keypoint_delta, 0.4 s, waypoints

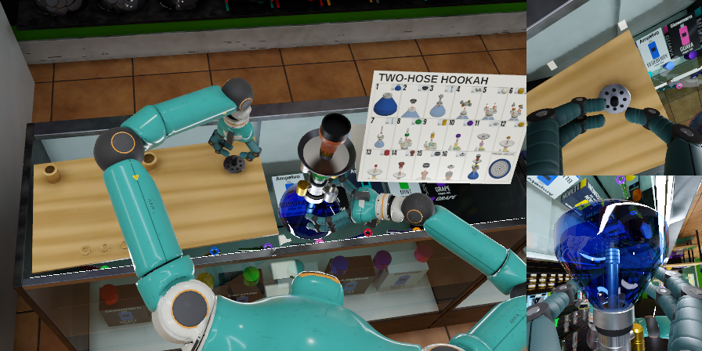R 212 1106 635, -86 42 29, -31 2 -95, 94, tips 0 -56 145, 12 61 147, -12 49 146. L 8 1133 780, 0 100 0, 94 0 -35, 23, tips 0 22 129, 12 -18 130, -12 -18 130. Base. Camera 1190, 6 84 54, 100 -7 0

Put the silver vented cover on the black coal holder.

R498505500495502484505499512t500507501i500496501m500495500 L499503500495500503504500500t500499499i500500500m500500501 B500500500
